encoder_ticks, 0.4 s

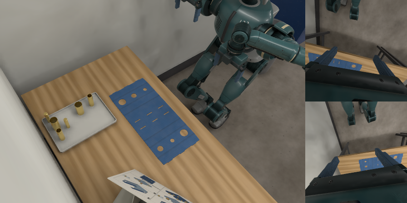R joints 152 31 -110 99 -37 99 -118, 332 -118 323, 0 0 -100, 0 100 0, 110. L joints 135 47 -105 110 -56 97 -119, 371 190 227, 0 0 -100, 0 100 0, 110. Torso joints 254. Base. Camera 1144 568 1099, -39 -42 -82, -77 64 4
3776,2404,802,3173,1625,3173,711,110,3583,2580,850,3299,1415,3154,698,110,254,0,0,2048

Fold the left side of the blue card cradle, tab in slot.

3776,2404,802,3173,1625,3173,711,110,3583,2580,850,3299,1415,3154,698,110,255,-9,62,2029
